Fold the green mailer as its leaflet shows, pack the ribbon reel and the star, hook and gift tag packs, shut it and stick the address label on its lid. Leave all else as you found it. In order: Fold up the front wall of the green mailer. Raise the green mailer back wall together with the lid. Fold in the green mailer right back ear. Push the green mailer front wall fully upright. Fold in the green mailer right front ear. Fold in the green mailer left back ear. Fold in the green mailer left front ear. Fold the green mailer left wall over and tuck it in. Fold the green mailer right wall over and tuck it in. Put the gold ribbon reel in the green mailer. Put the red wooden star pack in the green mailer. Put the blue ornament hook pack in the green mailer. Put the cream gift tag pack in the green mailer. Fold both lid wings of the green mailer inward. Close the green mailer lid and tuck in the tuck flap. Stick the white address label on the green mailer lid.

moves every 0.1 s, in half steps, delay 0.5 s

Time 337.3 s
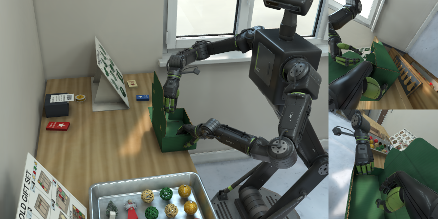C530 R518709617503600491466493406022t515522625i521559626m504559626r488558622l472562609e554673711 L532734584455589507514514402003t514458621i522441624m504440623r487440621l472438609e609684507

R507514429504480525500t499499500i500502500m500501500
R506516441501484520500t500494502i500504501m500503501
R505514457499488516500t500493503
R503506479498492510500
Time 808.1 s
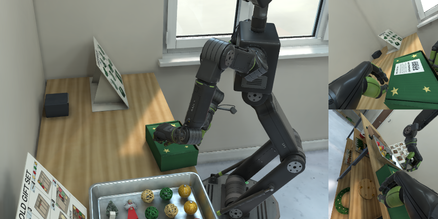C530 R547732587474595481465473411007t515536625i521557625m504557625r487558622l473560609e565706694 L509710555484592536566537435004t515463624i523444625m506444625r490460566l478461560e551607538

R478498496
R481498498
R488498499l500501501
R496498500
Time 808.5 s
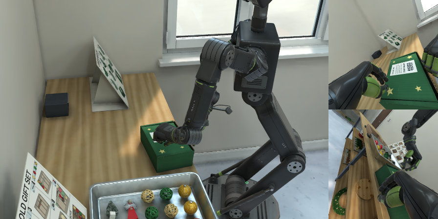C530 R541732586474595481465472411007t515536625i521557625m504557625r487558622l473559609e563703693 L509710555484592536566537435004t515463624i523444625m506444625r490460566l478461560e551607538

hold
R501498502
hold
hold
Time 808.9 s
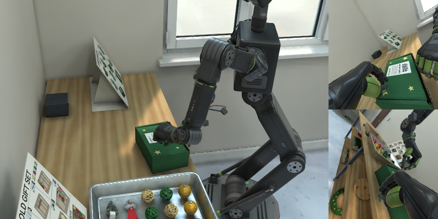C530 R536732585474595481465472411007t515536625i521557625m504557625r487558622l472559608e559700693 L509710555484592536566537435004t515463624i523444625m506444625r490460566l478461560e551607538

R502498504 L502498504 B500501500
R501498506 L501498506 B499502500
R498498510 L500498509 B498504500
R500498513 L500496513 B498506500
R499498516 L499496516 B498507500
R498498519 L498498519 B497508500
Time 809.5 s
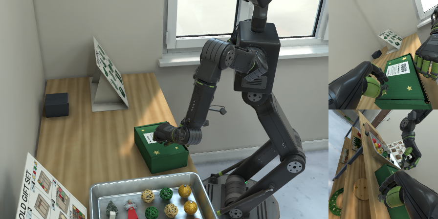C530 R535732585474595481465472411007t515536625i521557625m504557625r487558622l473560609e559700692 L509710555484592536566537435004t515463624i523444625m506444625r490460566l478461560e551607538

R496498522 L498498523 B496510500
R496498524 L497496526 B496511500
R497498526 L497498526 B495512500
R497498529 L497498529e493498508 B495513500
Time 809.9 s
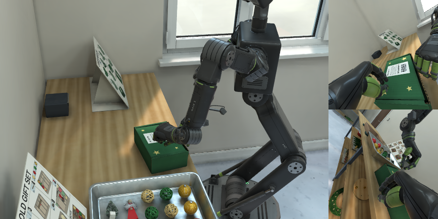C530 R535732585474595481465472411007t515536625i521557625m504557625r487558622l473560609e559700692 L509710555484592536566537435004t515463624i523444625m506444625r490460566l478461560e552607537

R497498530 L497496530 B495514500
R496498531 L496496531 B495515500
R494498532 L494496532 B494515500
R496498531 L496498531 B494515500
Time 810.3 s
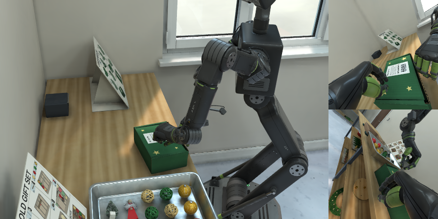C530 R535732585474595481465472411007t515536625i521557625m504557625r487558622l473560609e560700692 L509710555484592536566537434004t515463624i523444625m506444625r490460566l478461560e552606533

R497498533 L497498533e492500506 B494516500
R495498534 L497496533 B494516500
R494498532 L496498531 B495515500
R496498531 L496498531 B495514500
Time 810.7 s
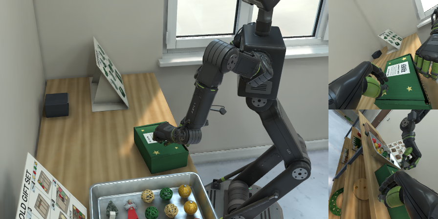C530 R535732585474595481465472411007t515536625i521557625m504557625r487558622l473560609e561700692 L509710555484592536566537434004t515463624i523444625m506444625r490460566l478461560e552606528

R496498531 L496496531 B495514500
R497498529 L497496530 B495513500
R496498524 L497496526e492500506 B495512500
R496498524 L496498524 B496511500
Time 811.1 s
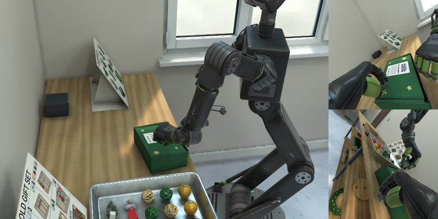C530 R535732585474595481465472411007t515536625i521557625m504557625r487558622l473560609e563700692 L509710554484592536566537435004t515463624i523444625m506444625r490460566l478461560e553605522

R497498521 L498498523 B496510500
R496500520 L498498519 B497509500
R499498516 L499496516 B497508500
R500498513 L500496513 B498506500
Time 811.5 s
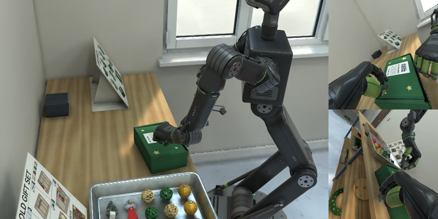C530 R535732585474595481465472411007t515536625i521557625m504557625r487558622l473560609e564699692 L509710554484592536566537435004t515463624i523444625m506444625r490460566l478461560e554605517

R500498509 L500498509 B499504500
R501498506 L501498506
hold
hold
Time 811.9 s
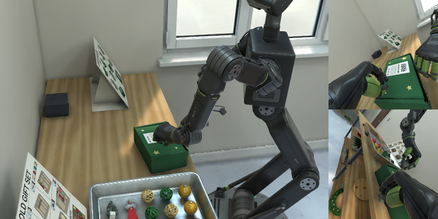C530 R535732585474595481465472411007t515536625i521557625m504557625r487558622l473560609e566698691 L509710554484592536566537434004t515463624i523444625m506444625r490460566l478461560e553605513

hold
hold
R503498501 L503498501
R508494503 L503502501
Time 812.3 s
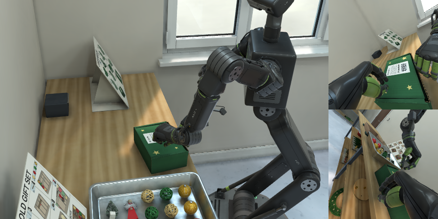C530 R535732584474595481465472411007t515536625i521557625m504557625r487558622l473560609e566697691 L509710554484592536566537435004t515463624i523444625m506444625r490460566l478461560e553606511

R513488507 L503508501e507514483
R513476507 L502508499500498500500
R512468505 L503508496e512516479
R508462503 L503508496
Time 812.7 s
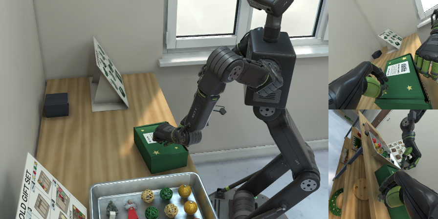C530 R535732585474595481465472411007t515536625i521557625m504557625r487558622l473560609e566697691 L509710554484592536566537435004t515463624i523444625m506444625r490460566l478461560e553606511

R504462503 L504508498
R503460501 L503508501498498501500
R503460501 L502510499
R502462499501498497500 L504510498
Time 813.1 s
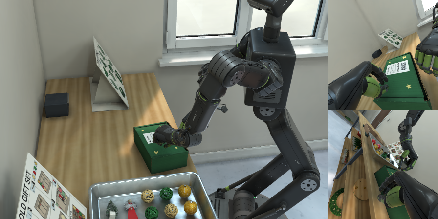C530 R537728585474595481465472411007t515536625i521557625m504557625r487558622l473560609e566697692 L509712554484592536566537435004t515463624i523444625m506444625r490460566l478461560e554608509

R497464499502498495500 L504508498
R487468496503496492500 L502508499501498502500
R475474490503494492500 L502508499
R469480487503494492500 L502504499
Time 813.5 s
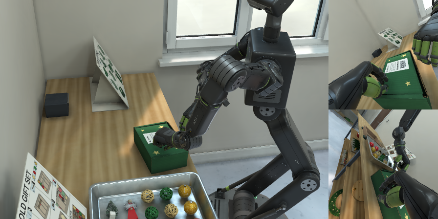C530 R538720586474595481465472411007t515536625i521557625m504557625r487558622l473560609e564694692 L509714553483592536567537435004t515463624i523444625m506444625r490460566l478461560e555610506

R469484487502496490500
R467490488502496490500
R465496488503496492500
R467498488503496492500
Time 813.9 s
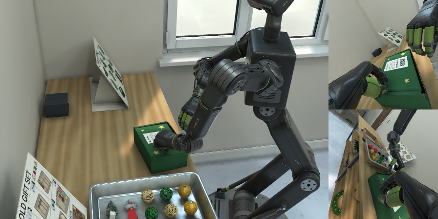C530 R535713585478596482466475409007t515536625i521557625m504557625r487558622l473560609e559690691 L509717553482592536567538436004t515463624i523444625m506444625r490460566l478461560e555613505

R469498487503498492500
R469498487501498493500
R469500487501498493500
R467500488502498495500
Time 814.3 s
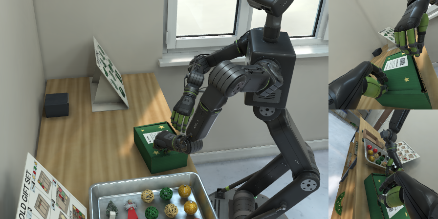C530 R528711581486598483468480408007t515536625i521557625m504557625r487558622l473560609e553683687 L509717552482592536567538436004t515463624i523444625m506444625r490460566l478461560e555614504

R468500485502498495500
R467500488501498493500e486478471
R467500488501498493500e483470471
R465500488503498492500e483464471
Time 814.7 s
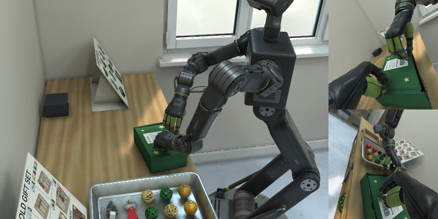C530 R521712578493599485468483407007t515536625i521557625m504557625r487558622l473560609e550679682 L509717552482592536567538436004t515463624i523444625m506444625r490460566l478461560e555614504

R467498488501496493500e484462468
R467502488502498495500e487466466
R469506487501500497500e491472464
R474512488e495482467
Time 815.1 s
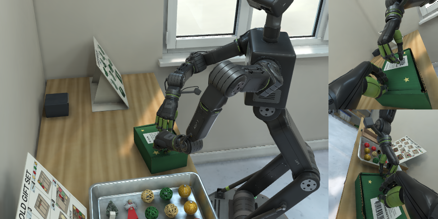C530 R513712575498599486469486406007t515536625i521557625m504557625r487558622l473560609e547676676 L509717552482592536567538436004t515463624i523444625m506444625r490460566l478461560e555614504

R479518493
R487520497
R497516499
R503508501
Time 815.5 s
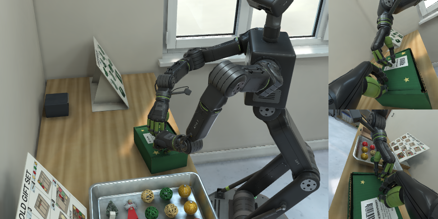C530 R506713572504599488470490405007t515536625i521557625m504557625r487558622l473560609e544668670 L509717552482592536567538436004t515463624i523444625m506444625r490460566l478461560e555614504

hold
hold
L503498501
hold
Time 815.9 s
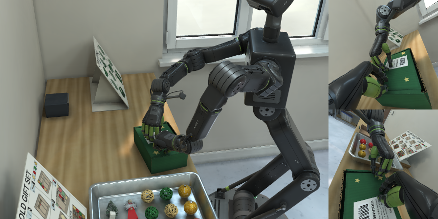C530 R501717570504599488470490405007t515536625i521557625m504557625r487558622l473560609e544667664 L509717552482592536567538436004t515463624i523444625m506444625r490460566l478461560e555614504

hold
L504498500
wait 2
Rt499500499
hold
L502498504
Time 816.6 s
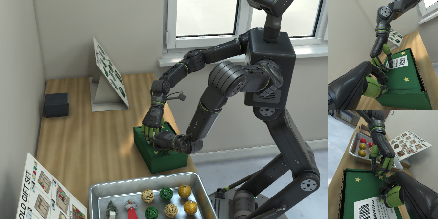C530 R501718570504599488470490405006t515536625i521557625m504557625r487558622l473560609e544668664 L509718552482592536567538436004t515463624i523444625m506444625r490460566l478461560e555614504

L502502504
Rt501500501 L501506506
L501508506
L500510504
Lt500503501
hold
Lt499506502
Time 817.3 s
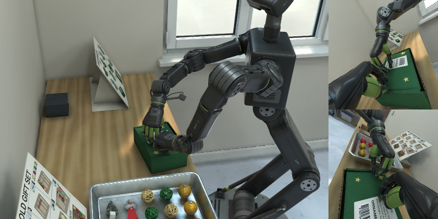C530 R501718570504599488470490405006t514536624i521557625m504557625r487558622l473560609e544668664 L509718552482592536567538436004t515463624i523444625m506444625r490460566l478461560e555614504

L502508504
Lt498507502
Lt498508502
Lt498508503
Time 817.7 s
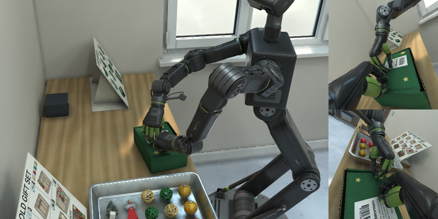C530 R502718570504599488470489405006t515536625i521557625m504557625r487558622l473560609e544668664 L509719553482592536567538436000t516459623i523444625m506444625r490460566l478461560e555615504

Lt498509503
Lt498510503
L502510504499500498500
Lt498511502
hold
R500500504 Lt498512502
R499504507 Lt498512503
R497508508
R499512507t499499500
